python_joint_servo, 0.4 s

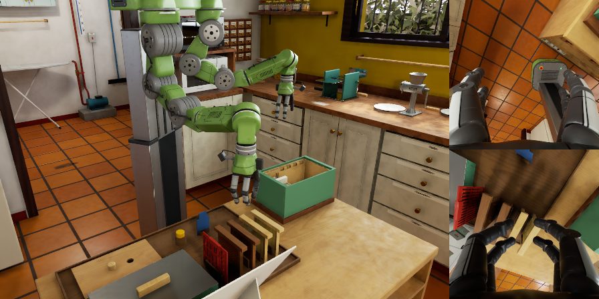R joints 25 -14 68 50 47 -130 -67, 465 -381 187, 0 -1 -100, 3 100 -1, 32, tips 18 -24 147, 18 24 147, -18 24 147, -18 -24 146. L joints 27 -37 89 60 60 -148 123, 395 354 256, 0 0 -100, 0 -100 0, 126, tips 18 74 147, 18 -74 147, -18 -74 147, -18 74 147. Torso joints 848. Base. Camera 787 -1255 725, -38 85 -38, 92 40 -1
right.servo_j([0.442, -0.236, 1.179, 0.870, 0.812, -2.268, -1.169])
right.gripper.move(0.032)
right.move_thumb(0.018, -0.024, 0.147)
right.move_index(0.018, 0.024, 0.147)
right.move_middle(-0.018, 0.024, 0.147)
right.move_ring(-0.018, -0.024, 0.146)
left.servo_j([0.464, -0.642, 1.552, 1.053, 1.044, -2.575, 2.150])
left.gripper.move(0.126)
left.move_thumb(0.018, 0.074, 0.147)
left.move_index(0.018, -0.074, 0.147)
left.move_middle(-0.018, -0.074, 0.147)
left.move_ring(-0.018, 0.074, 0.147)
torso.move(0.848)
base.move(0.000, 0.000, 0.000)

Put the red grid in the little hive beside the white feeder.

right.servo_j([0.598, -0.110, 1.129, 0.762, 0.787, -2.223, -1.068])
right.move_thumb(0.018, -0.024, 0.146)
right.move_middle(-0.018, 0.024, 0.146)
